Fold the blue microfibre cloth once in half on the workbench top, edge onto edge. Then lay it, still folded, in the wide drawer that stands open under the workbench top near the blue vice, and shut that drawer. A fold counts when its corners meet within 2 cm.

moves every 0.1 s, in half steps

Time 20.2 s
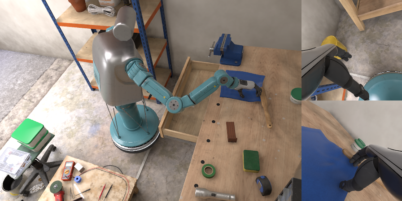C549 R593763462529595496595470487058t515511624i521584625m504584625e492753450 L448855557474596488412471462096t515512623i521394624m504394625e398807615

hold
R502514500t500498500
hold
R502514500
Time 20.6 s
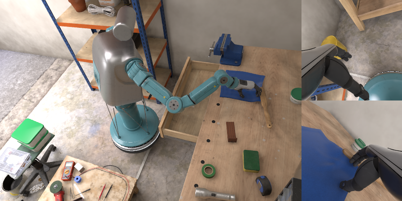C549 R593763462529596496595471487058t515511624i521584625m504584625e492753450 L448855557474596488412471462096t515512623i521394624m504394625e398807615

hold
Rt500497500
hold
Rt500494500i500502500m500502500
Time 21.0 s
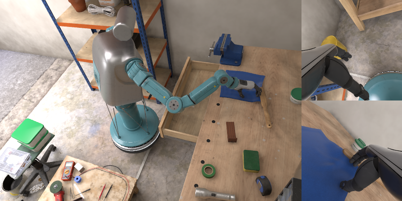C549 R593763462529596496595471487058t515511624i521584625m504584625e492753450 L448855557474596488412471462096t515512623i521394624m504394625e398807615

R502514500499500504500t501487500i500508500m500508500
R504514499501500508500t501482499i500510500m500510500
R504516501501500508500t501481499
R502516500501500508500t501481498
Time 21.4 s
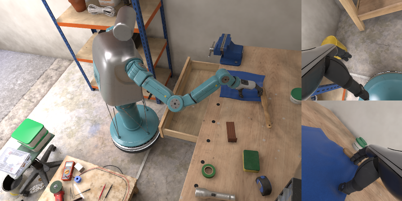C549 R593763462525597496596475486072t515505624i521593625m504591625e493753452 L448855557474596488412471462096t515512623i521394624m504394625e398807615

Rt501483498m500504500
Rt501483498m500505500
Ri500502500
Rt501483497m500506500
